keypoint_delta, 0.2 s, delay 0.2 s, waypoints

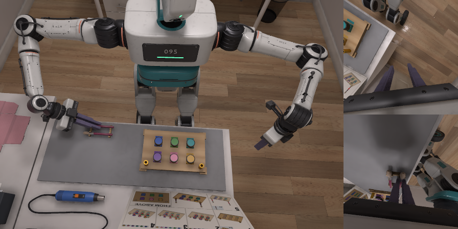R -299 959 397, 71 71 -3, 5 0 100, 9. L 418 860 293, 0 100 0, 79 0 62, 49. Base. Camera 989, 4 90 43, 100 -5 0

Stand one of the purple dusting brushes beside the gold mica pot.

R501481500500499509499499492 L499500500501500499500500501 B500500500
